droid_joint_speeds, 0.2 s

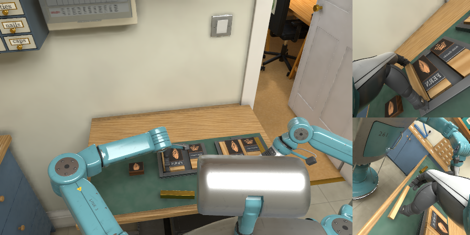R joints 96 64 -66 124 117 -75 -34, 397 -182 954, 0 -1 -100, -8 100 -1, 64, tips 15 7 124, 21 86 125, 4 86 126. L joints 122 37 -103 109 66 -70 79, 585 123 934, 2 -4 -100, -100 2 -2, 96, tips 15 19 119, 21 -111 122, 4 -111 123. Torso joints 183. Camera -155 171 1729, 77 -10 -63, -15 -99 -3

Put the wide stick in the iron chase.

[0.00, 0.00, 0.00, 0.00, 0.00, 0.00, 0.00, 0.33, 0.000, 0.000, 0.000, 0.000, 0.000, 0.000, 0.000, 0.000, 0.000, -0.02, 0.00, -0.01, 0.01, -0.03, 0.01, 0.02, 0.00, 0.000, 0.000, 0.000, 0.000, 0.000, 0.000, 0.000, 0.000, 0.000, -0.001]
